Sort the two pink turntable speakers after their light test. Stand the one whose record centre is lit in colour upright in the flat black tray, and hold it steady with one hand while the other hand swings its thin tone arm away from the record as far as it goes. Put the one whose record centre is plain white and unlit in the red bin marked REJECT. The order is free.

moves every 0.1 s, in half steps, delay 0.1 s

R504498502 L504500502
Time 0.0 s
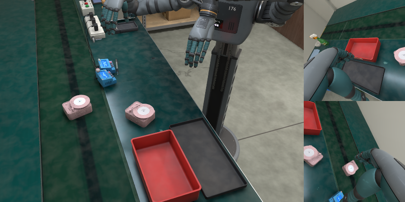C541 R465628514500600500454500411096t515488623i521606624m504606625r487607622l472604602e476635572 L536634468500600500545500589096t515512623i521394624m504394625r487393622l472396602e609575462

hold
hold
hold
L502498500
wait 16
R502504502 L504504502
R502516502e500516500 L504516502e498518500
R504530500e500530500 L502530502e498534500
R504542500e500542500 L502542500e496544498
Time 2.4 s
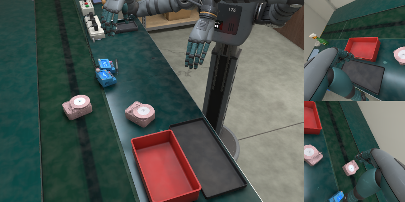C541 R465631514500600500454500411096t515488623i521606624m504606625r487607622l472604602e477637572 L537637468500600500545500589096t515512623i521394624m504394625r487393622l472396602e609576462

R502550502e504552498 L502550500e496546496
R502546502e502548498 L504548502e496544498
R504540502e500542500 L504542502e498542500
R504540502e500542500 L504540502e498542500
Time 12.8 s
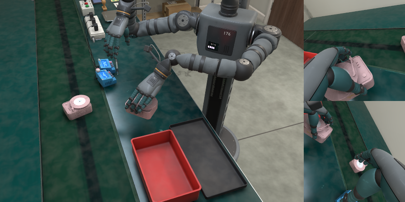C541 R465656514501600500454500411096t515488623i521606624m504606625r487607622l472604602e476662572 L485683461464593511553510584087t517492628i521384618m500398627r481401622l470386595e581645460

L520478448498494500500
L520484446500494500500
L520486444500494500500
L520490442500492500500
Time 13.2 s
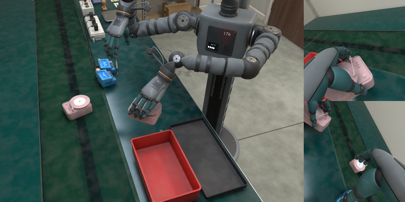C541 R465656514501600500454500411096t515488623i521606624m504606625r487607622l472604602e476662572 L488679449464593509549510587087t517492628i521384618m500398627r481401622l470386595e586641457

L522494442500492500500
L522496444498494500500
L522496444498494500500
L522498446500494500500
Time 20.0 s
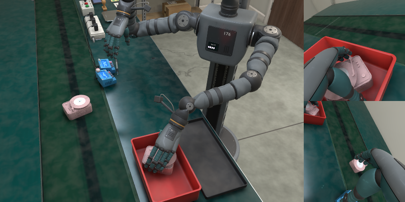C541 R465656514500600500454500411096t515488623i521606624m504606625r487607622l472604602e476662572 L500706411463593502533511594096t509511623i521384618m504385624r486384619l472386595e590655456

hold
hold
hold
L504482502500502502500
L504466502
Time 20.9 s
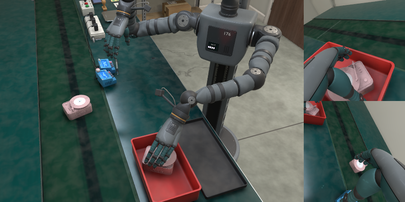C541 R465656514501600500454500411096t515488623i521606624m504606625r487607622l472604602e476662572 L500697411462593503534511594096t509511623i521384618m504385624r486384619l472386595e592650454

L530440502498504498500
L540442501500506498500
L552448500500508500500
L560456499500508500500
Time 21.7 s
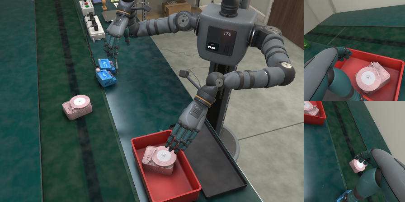C541 R465656514501600500454500411096t515488623i521606624m504606625r487607622l472604602e476662572 L520677410464593504542512590096t509511623i521384618m504385624r486384619l472386595e614641447

L580494496502508500500
L580498496500508500500
L578500498500508498500
L576500500500508498500
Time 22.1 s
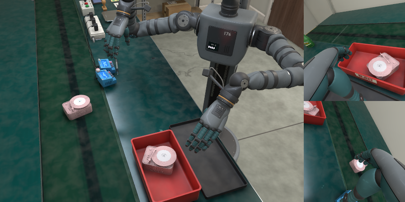C541 R465656514501600500454500411096t515488623i521606624m504606625r487607622l472604602e476662572 L538675409465593507547512588096t509511623i521384618m504385624r486384619l472386595e631641447

L572502502500508498500
L568504501500508498500
L562508501500508498500
L558510504500508500500
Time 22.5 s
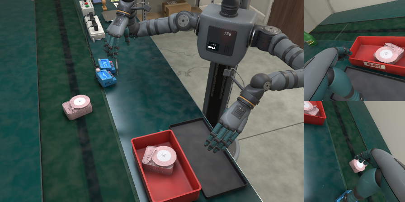C541 R465656514501600500454500411096t515488623i521606624m504606625r487607622l472604602e476662572 L554676409466594508552511585096t509511623i521384618m504385624r486384619l472386595e645642451

L558508502502508500500
L556506502500508498500
L546506502500506498500
L537506505500506498500
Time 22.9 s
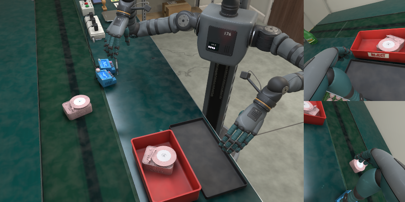C541 R465656514501600500454500411096t515488623i521606624m504606625r487607622l472604602e476662572 L566677409468594510557511581096t509511623i521384618m504385624r486384619l472386595e655643455

L520502504
hold
hold
hold
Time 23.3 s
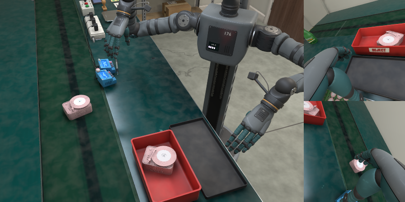C541 R465656514500600500454500411096t515488623i521606624m504606625r487607622l472604602e476662572 L571678410469594511560511580096t509511623i521384618m504385624r486384619l472386595e659644457

hold
L500500502
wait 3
Rt500494498i501510496m500510499r498516493l497506496
Rr498517493l496505497
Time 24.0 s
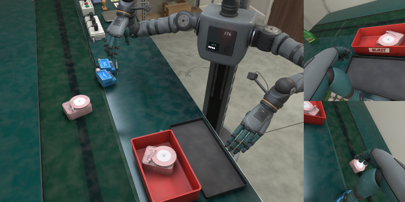C541 R465656514500600500454500411096t515488623i521606624m504607625r487608621l472605602e476662572 L571678410469594511560511580096t509511623i521384618m504385624r486384619l472386595e658644457

Ri501509495r498516492l496505497
Rm500502499r499510494l497505496
Rl498505496
Rl498505496
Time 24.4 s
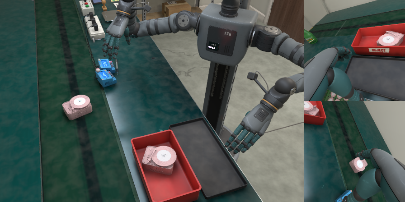C541 R465656514500600500454500411096t515482621i522614621m504616624r485628612l467610598e476662572 L571678410469594511560510580096t510511623i521384618m504385624r486384619l472386595e658644457

Rl499505496
Rl499505496
Rl499504496
Rl498504496
hold
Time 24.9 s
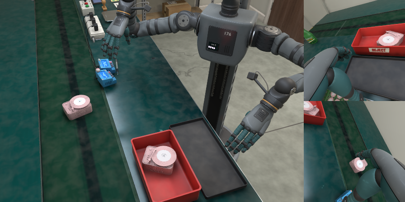C541 R465656514500600500454500411096t515482621i522613621m504616624r485630611l466616593e476662572 L571678410469594511560511580096t510511623i521384618m504385624r486384619l472386595e658644457

hold
hold
hold
R504498504
hold
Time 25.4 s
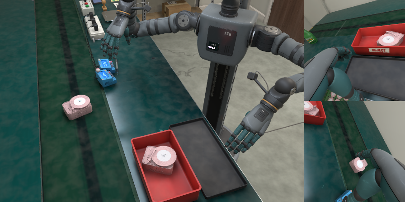C541 R465656514500600500454500411096t515482621i522613621m504616624r485630611l464619590e476662572 L571678410469594511560511580096t510511623i521384618m504385624r486384619l472386595e658644457

hold
hold
R494502496496510500500l500501499e503496510
R485506493494520500500e503494518
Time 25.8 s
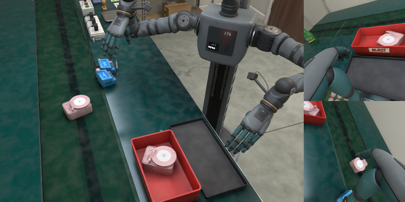C541 R466656514501600500453500411096t515482621i522613621m504616624r485630611l464620590e476662572 L571678410469594511560511580096t510511623i521384618m504385624r486384619l472386595e658644457

R481506491494524498500e501492518
R481506489492526499500e504490520
R479510490492526501500e506490524
R477512488492526501500e503492518
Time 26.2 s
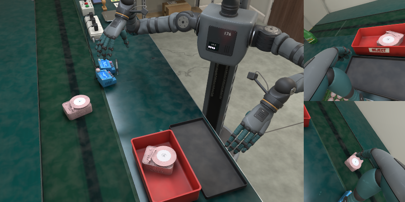C541 R461657512501600494438496422096t515482621i522613621m504616624r485630611l464620589e477661576 L571678410469594511560511580096t510511623i521384618m504385624r486384619l472386595e658644457

R473512486492528501500e501494510
R471512486492530499500
R471512484490530499500
R471514482490530501500
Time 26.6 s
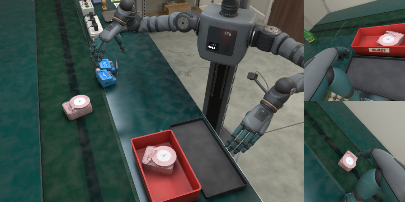C541 R454660508500599488422492438096t515482621i522613621m504616624r485630611l464620589e478659579 L571678410469594511559511580096t510511623i521384618m504385624r486384619l472386595e658644457

R468514480492530501500
R466512480492532501500
R465514483490532499500
R465516485490532499500e494478494
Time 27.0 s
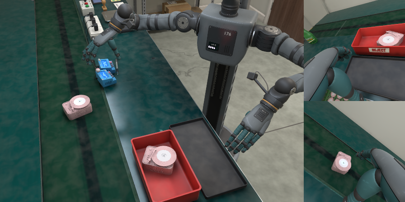C541 R447664503496598483410489459096t515482621i522613621m504616624r485630611l464620589e477656579 L571678410469594511560511580096t510511623i521384618m504385624r486384619l472386595e658644457

R467518482490532501500e493490486
R467518482490534501500e492506471
R466520480490534499500
R466520477490532501500
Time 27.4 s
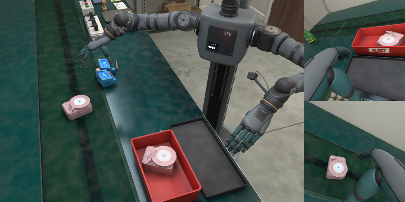C541 R438668499492597477402488484096t515482621i522613621m504616624r485630611l464620589e475653576 L571678410469594511560511580096t510511623i521384618m504385624r486384619l472386595e658643457

R466522477490532501500
R464522479490534501500
R466524479490534499500 L502500502
R470526478490532499500
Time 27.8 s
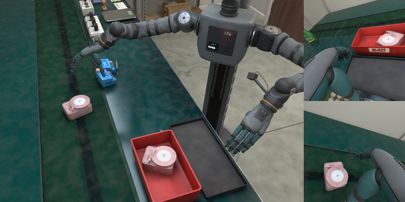C541 R430673493486595472401488510096t515482621i522614621m504616624r485630611l464620589e475661564 L571678410469594511559510580096t510511623i521384618m504385624r486384619l472386595e659643457

R473524482492532501500
R471524484492532501500
R473526484490532501500
R475528482490532501500
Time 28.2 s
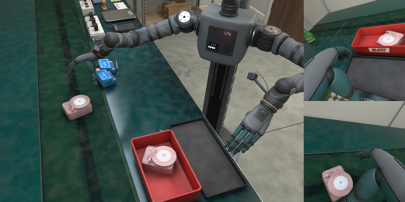C541 R423678488479593470407491535096t515482621i522614621m504616624r485630611l464620589e476665554 L571678410469594511559511580096t510511623i521384618m504385624r486384619l472386595e659643457

R477526482492530501500
R479526484492530499500
R481526485490530501500
R481526487490530501500
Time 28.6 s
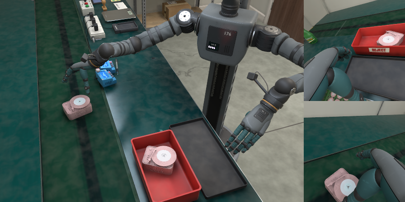C541 R417685484473591470417494556096t515482621i522614621m504616624r485630611l464620589e478668543 L571679410469594511559511580096t510511623i521384618m504385624r486384619l472386595e659643457

R483528489492528501500
R485528489492528501500
R487524489492526501500
R491522493494526498500
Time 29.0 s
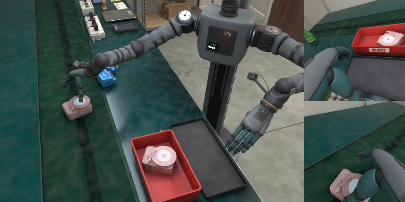C541 R412691481466589470432498573096t515482621i522614621m504616624r485630611l464620589e480668534 L571678410469594511560511580096t510511623i521384618m504385624r486384619l472386595e659643457

R496520496494524498500
R498518498492522501500
R500510500
R500502502500504500500
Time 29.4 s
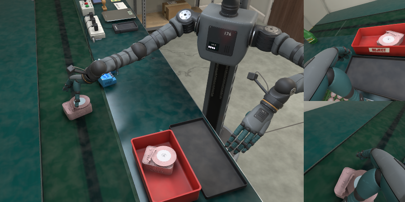C541 R411695480462588472445503584096t515482621i522614621m504616624r485630611l464620589e483665526 L571679410469594511559511580096t510511623i521384618m504385624r486384619l472386595e659643457

hold
hold
R502506504
R502514504498500500500
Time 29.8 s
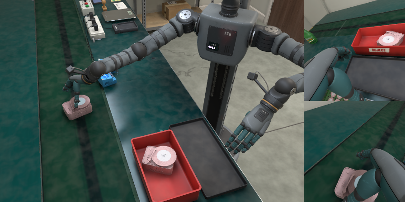C541 R411696480462588473446502584096t515482621i522614621m504616624r485630611l464620589e484665525 L571678410469594511560511580096t510511623i521384618m504385624r486384619l472386595e659643457

R500522504
R500524504
R502528502
R502530502
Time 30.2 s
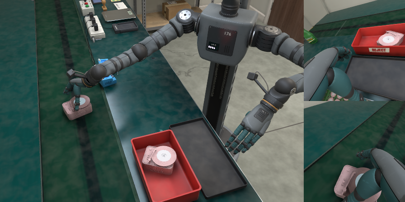C541 R410701480462588472446503584096t515482621i522614621m504616624r485630611l464620589e484667525 L571678410469594511559511580096t510511623i521384618m504385624r486384619l472386595e659643457

R502530504
R500526504
R502522504
R504516504
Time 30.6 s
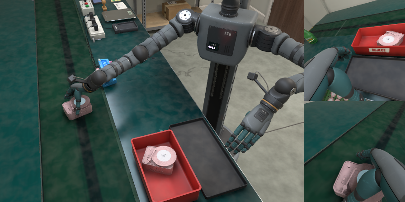C541 R410707480462588472446503584096t515482621i522614621m504616624r485630611l464620589e485669525 L571678410469594511560511580096t510511623i521384618m504385624r486384619l472386595e659643457

R502508504
hold
hold
hold
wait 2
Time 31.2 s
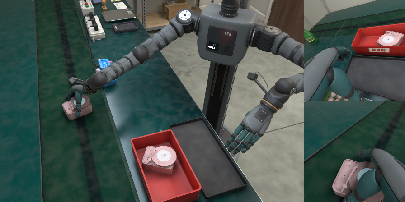C541 R410709480462588472446503584096t515482621i522614621m504616624r485630611l464620589e485669525 L571678410469594511560511580096t510511623i521384618m504385624r486384619l472386595e659643457

R504496502
hold
R502498504
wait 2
Rt500503501i499493503m500491502
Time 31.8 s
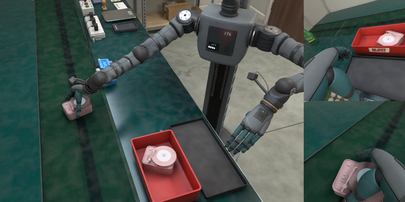C541 R410709480462588472446503584096t515482621i522614621m504616624r485630611l464620589e485669525 L571678410469594511560511580096t510511623i521384618m504385624r486384619l472386595e659643457

Rt501511503i500495502m500488503
Rt502514504i500488505m499488503
Rt503523505i502488504m499487502
Rt502523504i503488503m498488501
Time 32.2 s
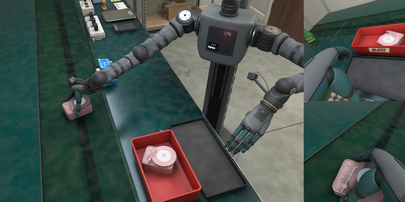C541 R410709480462588472446503584094t516494624i522602625m503603627r485630611l464620589e485669525 L571678410469594511560511580096t510511623i521384618m504385624r486384619l472386595e659643457

Rt497524503i502488503m499489501
Rt494524502i502487503m499490501
Rt494525501i502487502m499489500
Rt494524501i502487502
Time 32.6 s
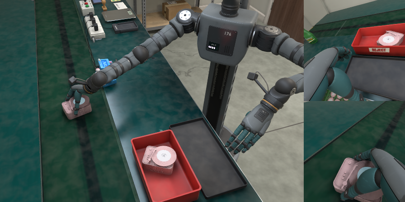C541 R410708480462588472446503584083t516500626i525599627m502597628r485630611l464620589e485669525 L571678410469594511560511580096t510511623i521384618m504385624r486384619l472386595e659643457

hold
Ri501490502
Rt497525502i500491502
hold
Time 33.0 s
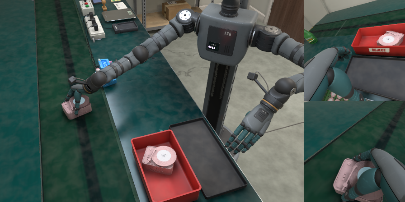C541 R410708481462588472446504584083t514499626i526597627m502596628r485630611l464620589e485669525 L571679410469594511560511580096t510511623i521384618m504385624r486384619l472386595e659643457

R506498502
R506492504
R504486504
R502480502
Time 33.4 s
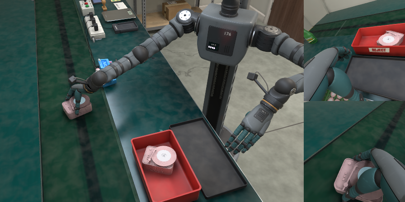C541 R410708481462588472446503584083t511499626i526598627m502598628r485630611l464620589e485669525 L571679410469594511560510580096t510511623i521384618m504385624r486384619l472386595e659644457

R502476500
R502476502
R502478502
R502482502
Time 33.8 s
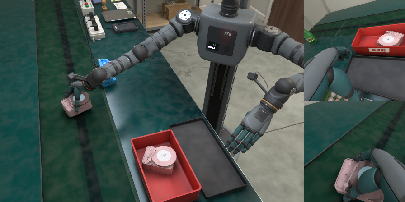C541 R410703480462588472446503584083t510500626i526598627m502598628r485630611l464620589e485668525 L571678410469594511560511580096t510511623i521384618m504385624r486384619l472386595e659643458

hold
R504494502
hold
hold
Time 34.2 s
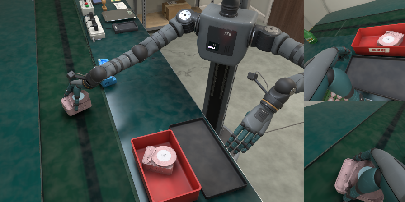C541 R410702480462588472446503584083t510500626i526598627m502598628r485630611l464620589e484667525 L571678410469594511560511580096t510511623i521384618m504385624r486384619l472386595e659643458

R504488502500498500500
R508476501500496500500
R512470503500488500500e487498517
R516472501502480500500
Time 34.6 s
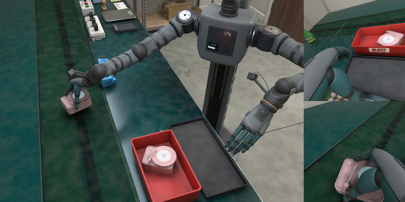C541 R411699480462588471444503582083t510500626i526598627m502598628r485630611l464620589e484667526 L571679410469594511560510580096t510511623i521384618m504385624r486384619l472386595e659643458

R520472500500478500500
R526472498500476500500
R532474498500476500500
R536478495500474498500
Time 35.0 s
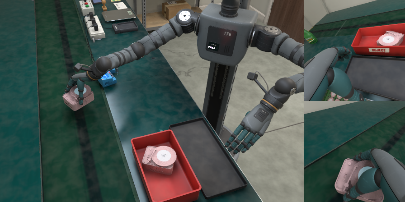C541 R416693479468588465430502571083t510500626i526598627m502598628r485630611l464620589e481670533 L571678410469594511560510580096t510511623i521384618m504385624r486384619l472386595e659644458

R538478495500474498500
R540478495500474500500
R544478495500472500500
R550480492500472500500
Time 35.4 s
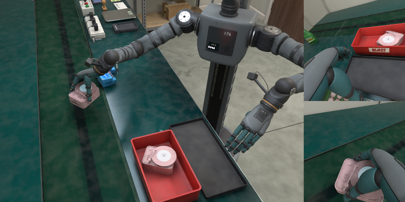C541 R425689477476588460417503556083t510500626i526598627m502598628r485630611l464620589e480672540 L571678410469594511560510580096t510511623i521384618m504385624r486384619l472386595e659644457

R552480492500472500500
R552482492500472500500e495500518
R551482490500472498500e495498516
R551484488500470498500
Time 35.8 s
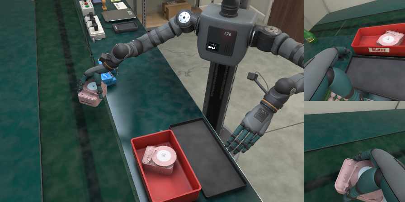C541 R436685475485588455407502537083t510500626i526598627m502598628r485630611l464620589e479673546 L571679410469594511560510580096t510511623i521384618m504385624r486384619l472386595e659644457

R551486486500470500500
R553488484500470500500
R555488484500468500500
R555486486500468500500
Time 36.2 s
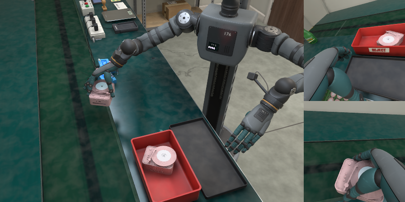C541 R448682471496588453401503514083t510500626i526598627m502598628r485630611l464620589e479673548 L571678410469594511560510580096t510511623i521384618m504385624r486384619l472386595e659644457

R555488488500470500500
R557490488500468500500
R559490487500468498500
R559488485500468498500
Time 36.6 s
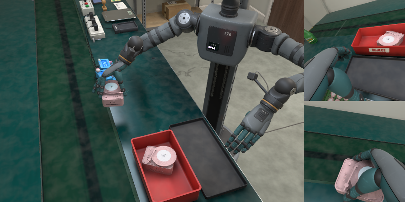C541 R460680468507588453401503490083t510500626i526598627m502598628r485630611l464620589e479674550 L571678410469594511560510580096t510511623i521384618m504385624r486384619l472386595e659644457

R561490483500468500500e500498494
R559494485500468500500
R559496487500468500500
R559496485500468500500
